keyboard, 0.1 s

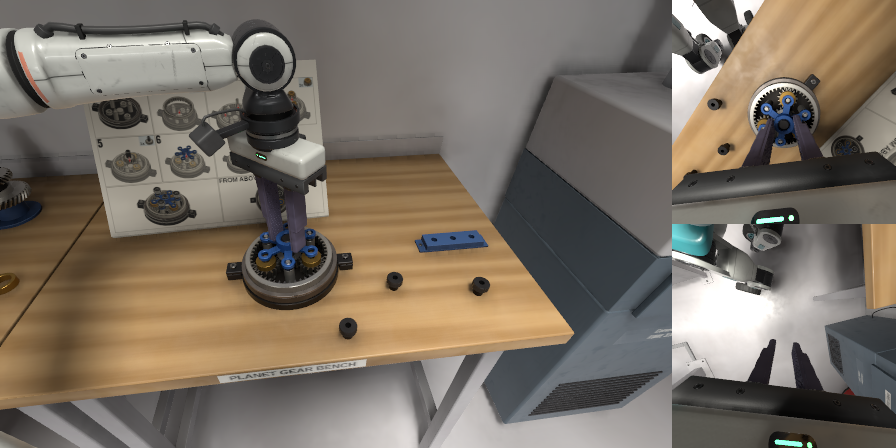R 376 305 12, 0 100 0, 28 0 96, 30. L -77 344 375, 0 100 0, -82 0 57, 35. Base. Head 22 40. Camera 1273, 0 65 76, 100 0 0

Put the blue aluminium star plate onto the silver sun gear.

L> f2 x34
